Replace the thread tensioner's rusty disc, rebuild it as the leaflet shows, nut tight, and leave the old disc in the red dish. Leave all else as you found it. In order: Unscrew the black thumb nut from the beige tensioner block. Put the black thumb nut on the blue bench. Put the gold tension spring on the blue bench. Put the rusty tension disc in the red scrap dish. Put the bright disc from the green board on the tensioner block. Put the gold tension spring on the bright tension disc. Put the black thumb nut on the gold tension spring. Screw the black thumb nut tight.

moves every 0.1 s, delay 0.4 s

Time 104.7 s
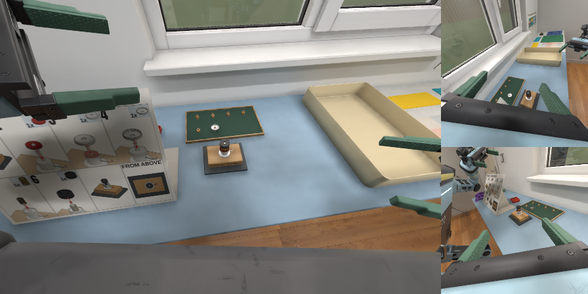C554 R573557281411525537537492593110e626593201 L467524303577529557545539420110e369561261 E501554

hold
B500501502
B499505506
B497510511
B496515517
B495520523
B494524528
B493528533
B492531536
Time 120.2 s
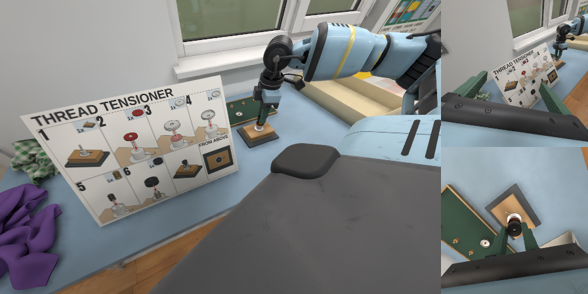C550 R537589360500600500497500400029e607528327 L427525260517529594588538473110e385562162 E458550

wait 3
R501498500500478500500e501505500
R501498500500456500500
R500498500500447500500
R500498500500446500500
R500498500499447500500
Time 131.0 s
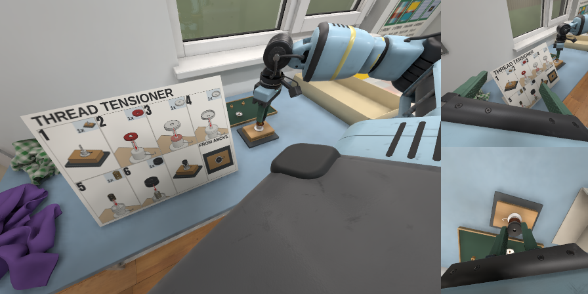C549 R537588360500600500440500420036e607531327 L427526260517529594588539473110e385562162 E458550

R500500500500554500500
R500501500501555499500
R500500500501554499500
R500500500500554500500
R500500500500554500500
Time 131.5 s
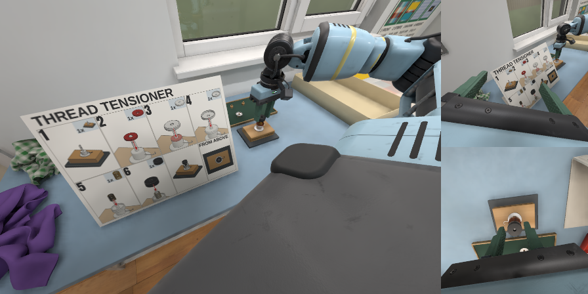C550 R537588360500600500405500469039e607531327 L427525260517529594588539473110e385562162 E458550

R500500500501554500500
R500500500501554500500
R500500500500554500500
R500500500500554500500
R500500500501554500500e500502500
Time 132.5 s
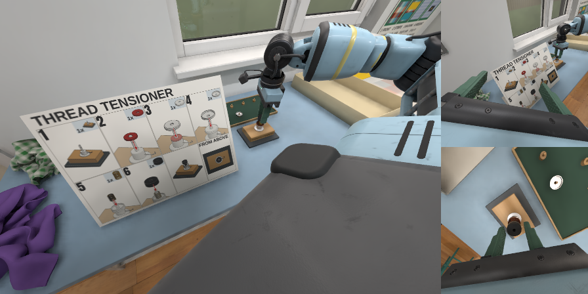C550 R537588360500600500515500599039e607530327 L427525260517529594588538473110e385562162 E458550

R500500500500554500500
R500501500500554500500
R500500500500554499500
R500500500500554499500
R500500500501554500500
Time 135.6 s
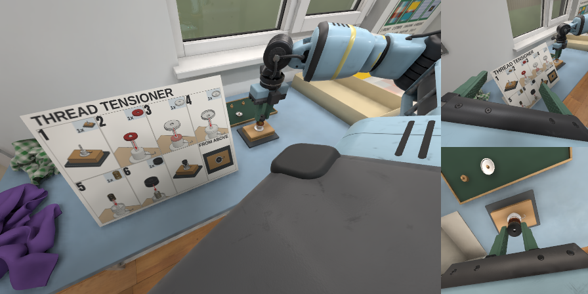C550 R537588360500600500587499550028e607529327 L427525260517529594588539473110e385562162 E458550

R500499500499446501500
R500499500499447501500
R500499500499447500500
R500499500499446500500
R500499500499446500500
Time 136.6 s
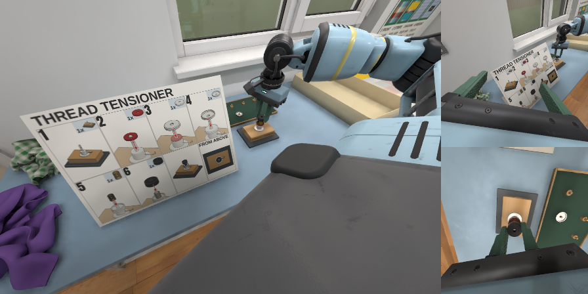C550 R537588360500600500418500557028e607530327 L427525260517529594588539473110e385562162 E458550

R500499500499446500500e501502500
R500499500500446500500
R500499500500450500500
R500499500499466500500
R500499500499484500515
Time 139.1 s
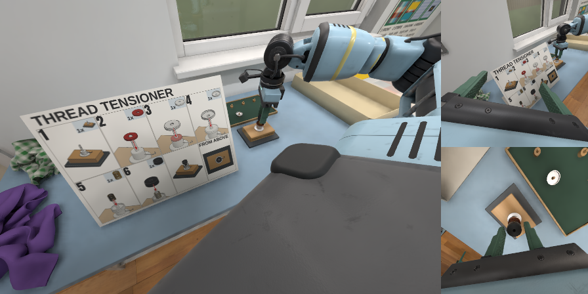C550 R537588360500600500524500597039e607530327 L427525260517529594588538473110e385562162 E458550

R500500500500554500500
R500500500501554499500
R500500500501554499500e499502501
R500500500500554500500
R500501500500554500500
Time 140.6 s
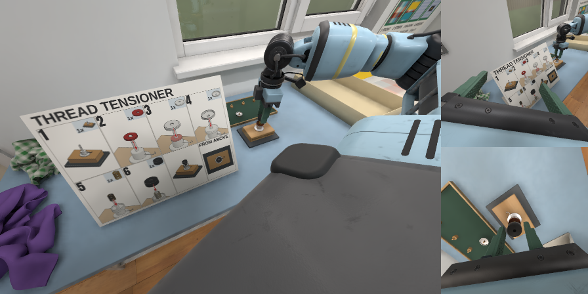C550 R537588360500600500498500400029e607528327 L427525260517529594588539473110e385562162 E458550

hold
R500500500500477500500
R500500500499454500500e501502500
R500500500499445500500
R500500500499445500500
R500500500499445500500
R500500500499445500500
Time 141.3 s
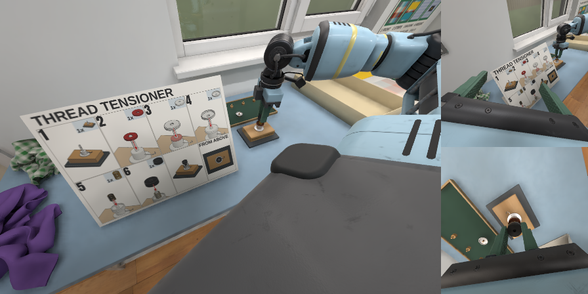C550 R537588360500600500529500404028e607529327 L427525260517529594588538473110e385562162 E458550

R500500500499445500500
R500500500499444500500e501502500
R500500500500444500500
R500500500500445500500
R500500500499445500500
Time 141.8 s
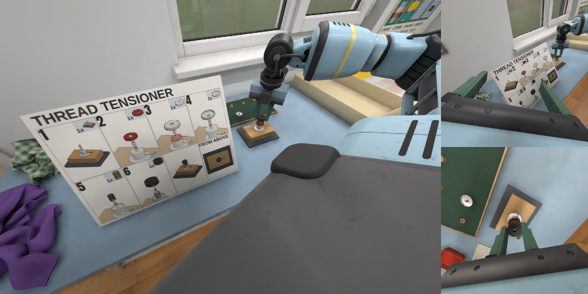C550 R537588360500600500597500476028e607529327 L427525260517529594588539473110e385562162 E458550

R500500500499444500500
R500500500499445500500
R500500500499445501500e501504500
R501500500499444501500
R501500500499444500500
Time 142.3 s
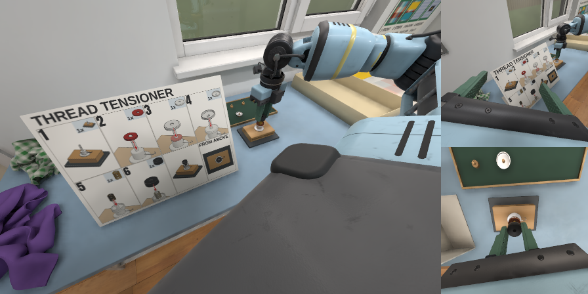C550 R537588360500600500569499572028e607529327 L427525260517529594588539473110e385562162 E458550

R501499500499445500500
R500499500499445500500
R500499500499445500500
R501499501499445500500
R501499501499444500500e499502501
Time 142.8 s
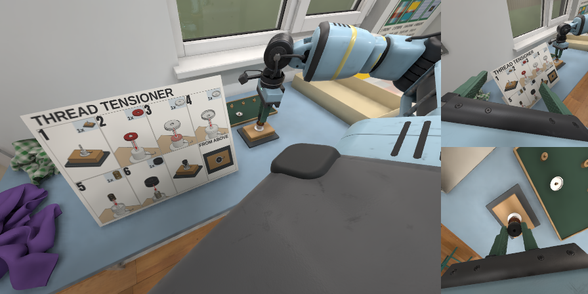C550 R537588360500600500473500596028e608530327 L427525260517529594588538473110e385562162 E458550

R501499501500444500500
R500499500500444500500
R500499500500448500500
R500498500499468500500
R500497500500489500500
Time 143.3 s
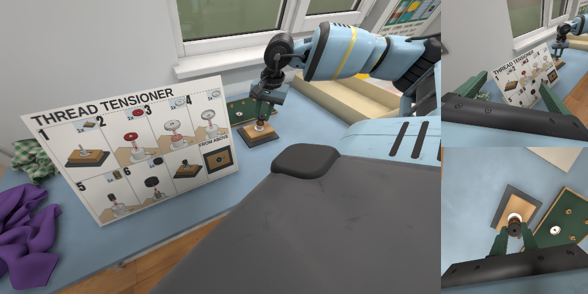C550 R537588360500600500403500525028e608531327 L427525260517529594588538473110e385562162 E458550

R500498500500498500500
hold
hold
R500498500
R500495500
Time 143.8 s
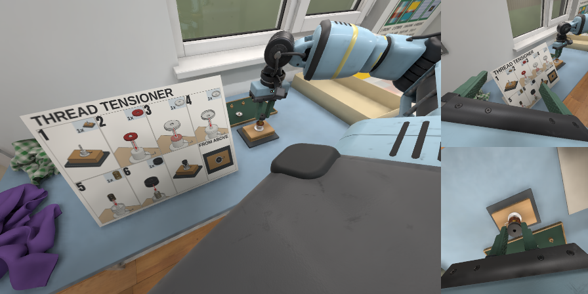C550 R537587360500600500403500476028e607530327 L427525260517529594588539473110e385562162 E458550

R500492500
R501491501500501500500
R503491503500504500500
R507493505500507500500
R513499508500512500500
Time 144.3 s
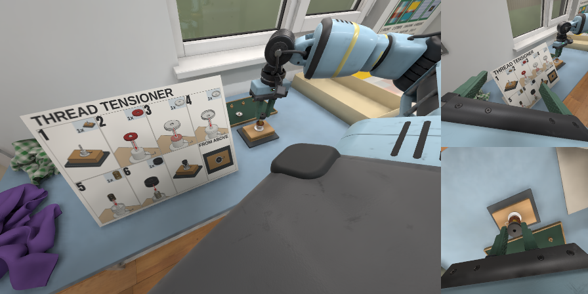C550 R537585360500600500403500476028e607530327 L427525260517529594588539473110e385562162 E458550

R519504512500515499500
R522508514500517499500
R522511513500518500500
R522513513500518500500
R521513513501518499500
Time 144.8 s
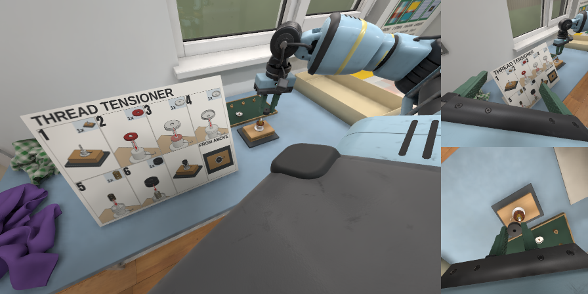C550 R542583363500600500400500493028e610533326 L427525260517529594588539473110e385562162 E458550

R520514513501518499500
R520515513500517500500
R520516512500517500500
R519517511500518499500
R517519510501518499500
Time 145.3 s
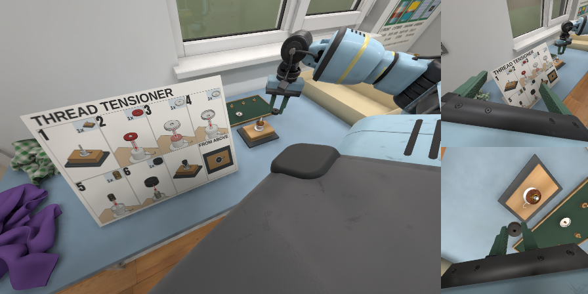C550 R554589371500600500404500527028e614541323 L427525260517529594588538473110e385562162 E458550

R515520509501517500500
R511519507500515500500
R507518505500512500500
R503516502501507500500
R501514500
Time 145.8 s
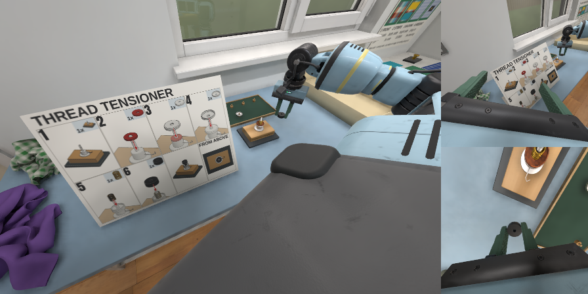C550 R564599377500600500417500556028e616547320 L427525260517529594588538473110e385562162 E458550

R500511500500500500500
R500508500
R500505500
R500502500500500500514
R500500500500500500511
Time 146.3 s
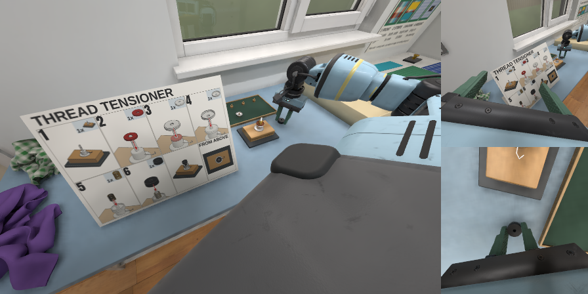C550 R565607378500600500425500566028e616548320 L427525260517529594588539473110e385562162 E458550

hold
hold
hold
hold
hold
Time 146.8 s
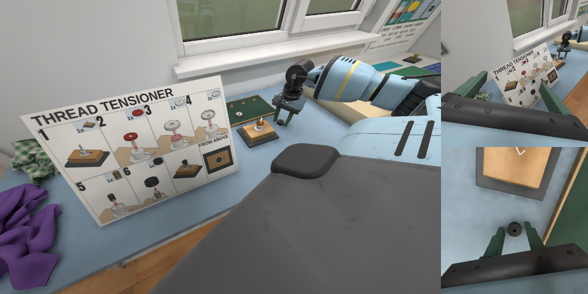C550 R566609378500600500425500566042e616547320 L427525260517529594588539473110e385562162 E458550

hold
R500497500
R500492500
R499488500
R499487500500501500500
R499488500500504501500
R499490499500508503500e503502497
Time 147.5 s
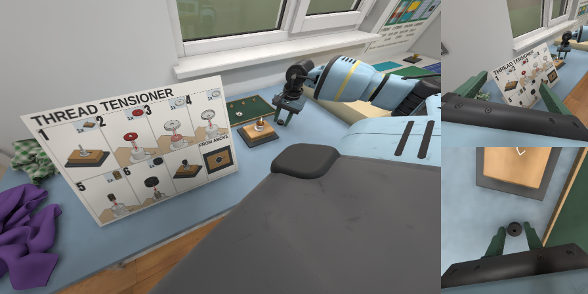C550 R566608378500600500425500566039e616548320 L427525260517529594588539473110e385562162 E458550

R497490498500513505500
R495489496501516506486
R493487495501517506500
R493488494501518506500
R492489493501518506500
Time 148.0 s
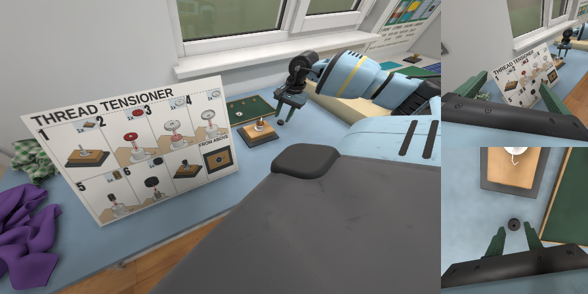C550 R565601378497600500431498572039e618549319 L427526260517529594588538473110e385562162 E458550

R491490493500517506500
R491490493500517506500
R491491492501517506500
R491491492501517506500
R490492492501518506500
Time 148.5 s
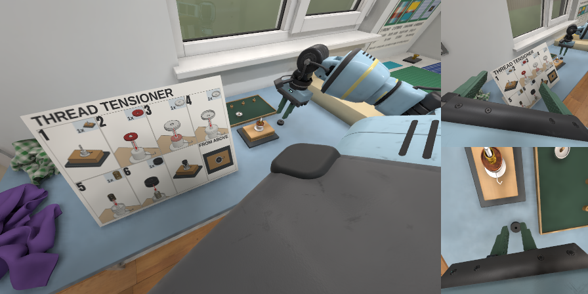C550 R561594374485599505462489592025e620556315 L427526260517529594588539473110e385562162 E458550

R490492492501518506500
R491492492500517506500
R491492491500517507500
R490493491501517506500
R490493492501518506500
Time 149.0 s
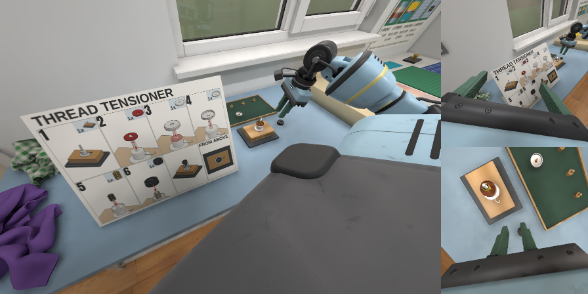C550 R556590370477597512492486599025e621562311 L427526260517529594588539473110e385562162 E458550

R490493492501518506500
R490494492501517507500
R490494491501517507500
R490494491500517506500
R490494492500517506500
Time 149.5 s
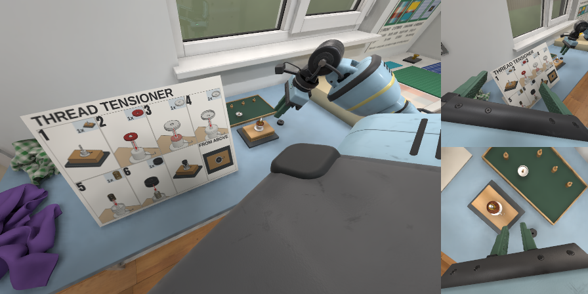C550 R551586366471593522526486595025e621567308 L427526260517529594588539473110e385562162 E458550

R490495492501518506500
R490496491501518506500
R489497491501517506500
R489497492500517506500e500497503
R489499494500516506500e500495504
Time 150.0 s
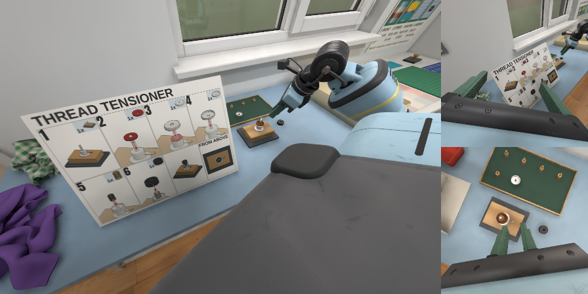C550 R546583361469589533557490582025e621571307 L427526260517529594588538473110e385562162 E458550

R490501495501515506500e499496503
R493502498501512504500
R496504500500507503500
R498503501500503502500
R500501500
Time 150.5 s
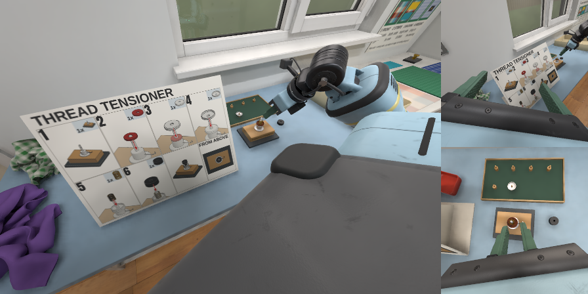C550 R540582356471585544582498557025e621569308 L427525260517529594588538473110e385562162 E458550

hold
hold
hold
hold
hold
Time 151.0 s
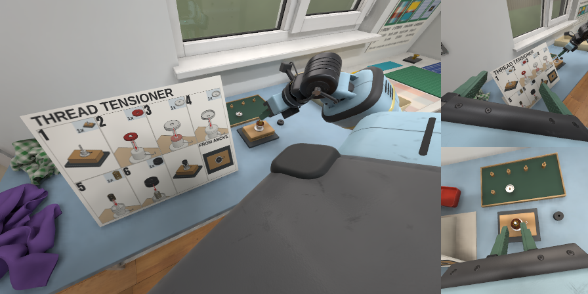C550 R539583356472584546586500551025e620570308 L427525260517529594588539473110e385562162 E458550

R499505503
R498510506
R497513507
R497514508
R497512507
R497510506
R498507504
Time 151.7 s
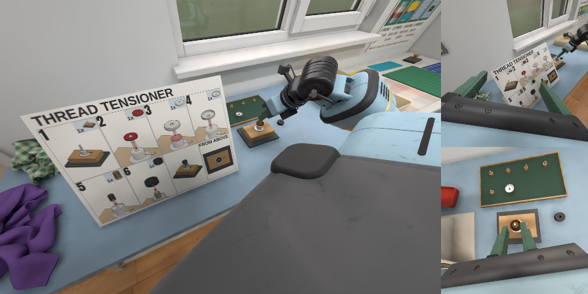C550 R538586359472584546586500552025e620570308 L427525260517529594588539473110e385562162 E458550

R499503502
R499501500
hold
hold
R500500500500500499483
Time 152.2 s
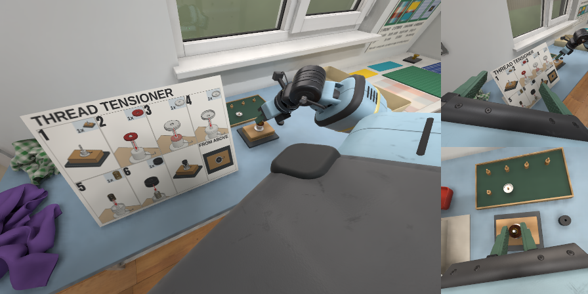C550 R537591361472584546586500552025e620569309 L427525260517529594588539473110e385562162 E458550

hold
hold
hold
hold
hold
R500495500
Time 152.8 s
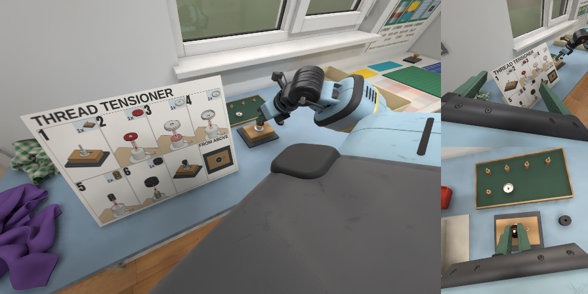C550 R536591361473584546586499552012e620569309 L427525260517529594588539473110e385562162 E458550

R500489500
R500484500
R500482500
R500479501
R502479501500501500500
R512486500500505500500
R525497500500509500500
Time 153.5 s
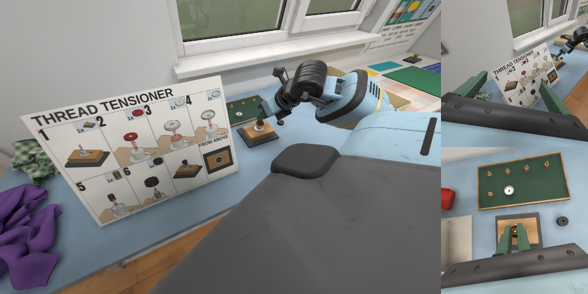C550 R536586361473584546586499552012e620566311 L427525260517529594588539473110e385562162 E458550

R536510499500513500500
R542519499500516500500
R543525499500516500500
R542528499500516499500
R540530499500516499500
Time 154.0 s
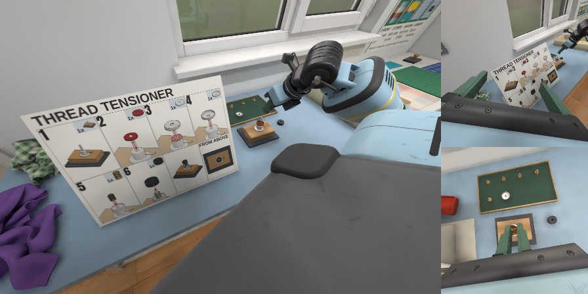C550 R544579361477584549590500543012e620572307 L427525260517529594588538473110e385562162 E458550

R535531499500516499500
R527530499500514499500
R517526499500510499500
R508519499500505500500
R503514499500502500500
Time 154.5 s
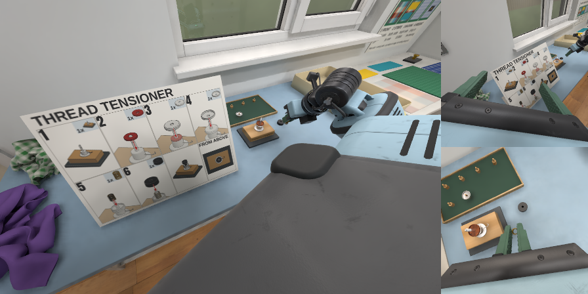C550 R566594361492584553599500515012e623587287 L427525260517529594588538473110e385562162 E458550

R500509500
R500506500
R500504500
R500502500500500500514
R499501500500500500513
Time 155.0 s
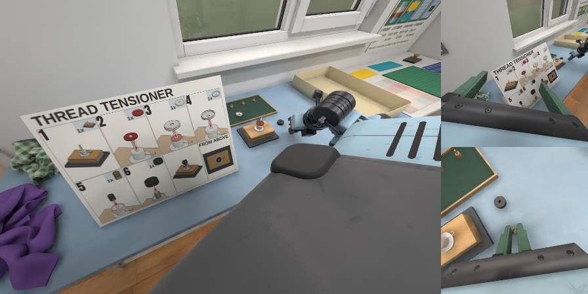C550 R572605361499584554600500502012e622590280 L427525260517529594588539473110e385562162 E458550

hold
hold
hold
hold
R500496500
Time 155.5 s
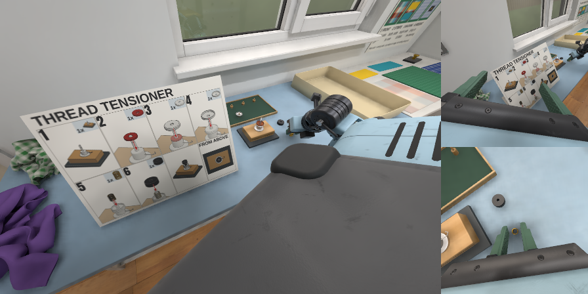C550 R572607361499584554600500502025e622590280 L427525260517529594588539473110e385562162 E458550

R500492500
R500489500
R500486500500499500516
R496481500500496500500
R489477499500492501500
R477474496501487501500
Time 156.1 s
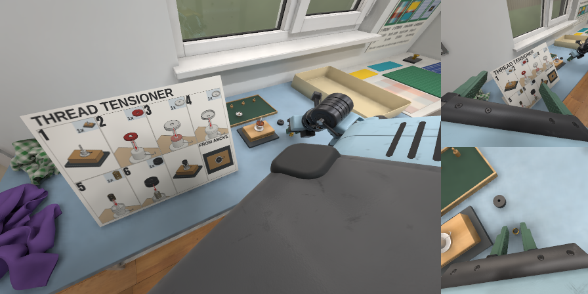C550 R572604361499584554600500502025e623590281 L427525260517529594588539473110e385562162 E458550

R466472494501483500500
R459474493501482500500
R456479493501482501500
R457485494501483501500e497478529
R459490495501485501500
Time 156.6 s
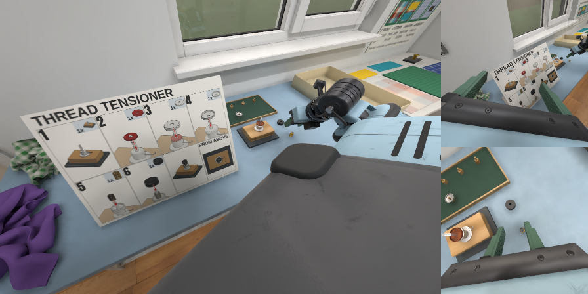C550 R565592360490584554599500517041e623585290 L427525260517529594588539473110e385562162 E458550

R469497498500488501500
R480503501500492501500
R490504502
R497502501500499500500
hold
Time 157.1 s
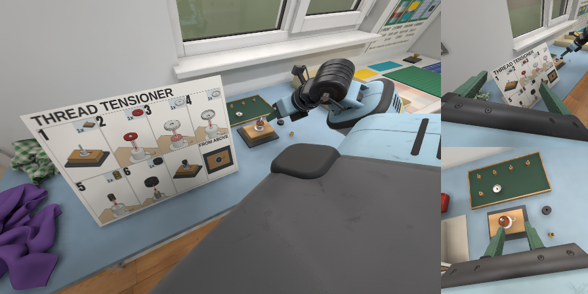C550 R543583356474583550589500546041e621574305 L427525260517529594588539473110e385562162 E458550

hold
hold
hold
hold
R499505503
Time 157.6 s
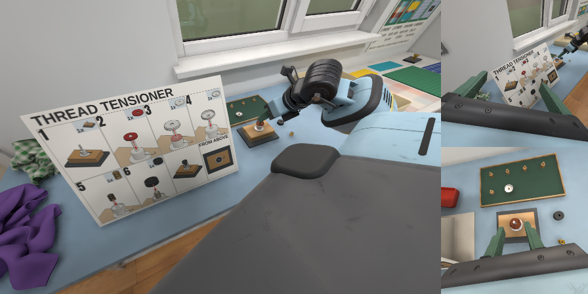C550 R539584357471583549586500551041e620573306 L427525260517529594588539473110e385562162 E458550

R497510506
R496513507
R496513508
R496512507
R496510506
R497506504
R499503502
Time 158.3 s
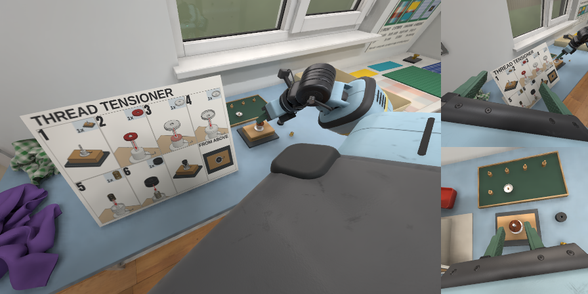C550 R538589359471583548586500551041e620573306 L427525260517529594588538473110e385562162 E458550

hold
R500501500
R500500500500499500478
R500500500
R500500500500500500500
